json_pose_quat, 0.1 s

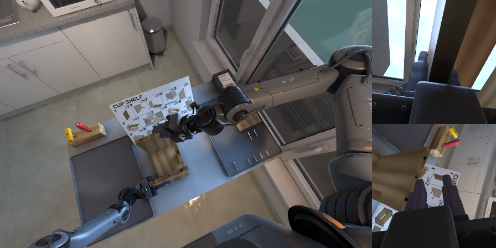R 394 2 409, 33 71 -62, 45 46 77, 26. L 247 59 126, 0 -100 2, 100 0 0, 20. Base. Camera 208 -21 962, 30 -13 -94, -40 -92 0
{"right": {"position": [0.394, 0.002, 0.409], "rotation": [0.049, 0.288, 0.853, 0.432], "gripper": 0.026}, "left": {"position": [0.247, 0.059, 0.126], "rotation": [0.503, 0.496, 0.496, -0.505], "gripper": 0.020}, "base": [0.000, 0.000, 0.000]}

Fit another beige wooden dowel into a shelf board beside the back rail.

{"right": {"position": [0.417, -0.026, 0.399], "rotation": [0.115, 0.261, 0.845, 0.453]}, "left": {"position": [0.248, 0.059, 0.127], "rotation": [0.502, 0.496, 0.497, -0.505], "gripper": 0.000}}
